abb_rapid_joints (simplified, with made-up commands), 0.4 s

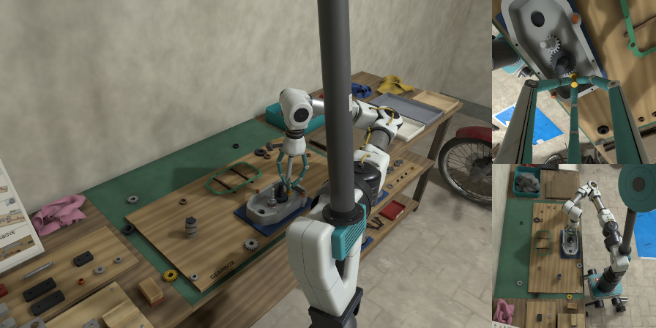R joints 98 84 -65 133 -77 107 -60, 348 -308 81, 0 -3 -100, 36 -93 3, 11, tips 0 -11 199, 10 6 199, -10 7 199. Torso joints 182. Base. Camera -138 632 872, 48 -67 -56, -80 -60 3
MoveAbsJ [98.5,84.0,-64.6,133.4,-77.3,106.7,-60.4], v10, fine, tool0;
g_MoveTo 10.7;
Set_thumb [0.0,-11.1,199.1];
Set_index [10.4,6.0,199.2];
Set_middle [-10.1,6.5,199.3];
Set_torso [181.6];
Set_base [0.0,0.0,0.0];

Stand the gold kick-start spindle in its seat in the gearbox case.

g_MoveTo 24.0;
Set_thumb [0.0,-19.5,199.3];
Set_index [17.0,10.0,199.4];
Set_middle [-16.9,9.5,199.6];
Set_base [-0.1,-0.1,0.0];
